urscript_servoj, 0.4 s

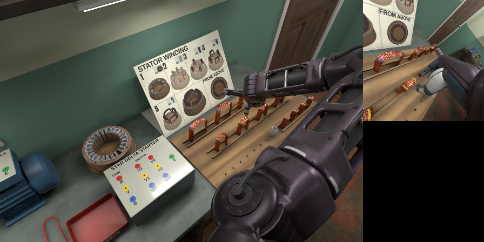R joints 55 124 -94 111 51 -52 104, 146 -621 134, 0 0 -100, -2 -100 0, 14, tips 12 21 104, 12 58 106, 6 37 62, -8 34 55, -18 33 50. Torso joints 676. Base. Camera 106 -46 674, 32 -59 -74, -90 -44 -4
servoj([0.9664, 2.1676, -1.6489, 1.9317, 0.8851, -0.9054, 1.8186])
rq_move(210)
set_thumb([0.012, 0.021, 0.104])
set_index([0.012, 0.058, 0.106])
set_middle([0.006, 0.037, 0.062])
set_ring([-0.008, 0.034, 0.055])
set_little([-0.018, 0.033, 0.050])
set_torso([0.676])
set_base([0.000, 0.000, 0.0000])

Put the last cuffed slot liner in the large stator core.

servoj([1.0144, 2.2200, -1.8166, 1.8452, 0.9046, -0.8976, 1.9674])
rq_move(212)
set_middle([0.005, 0.036, 0.061])
set_little([-0.017, 0.033, 0.050])
